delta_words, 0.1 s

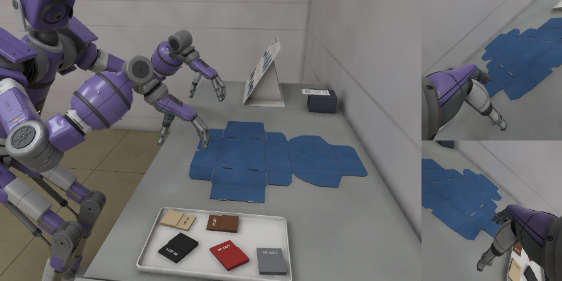R -74 395 864, -1 100 0, 100 1 2, 96, tips 15 -12 123, 21 106 124, 4 106 125, -13 107 122. L -16 395 1272, -1 100 0, -96 -1 29, 96, tips 15 12 123, 21 -106 124, 4 -106 125, -13 -107 122. Base. Camera 1300, 0 41 91, 100 -1 0

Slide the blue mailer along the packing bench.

R down 20 L right 1 down 19t500500500 B500500500
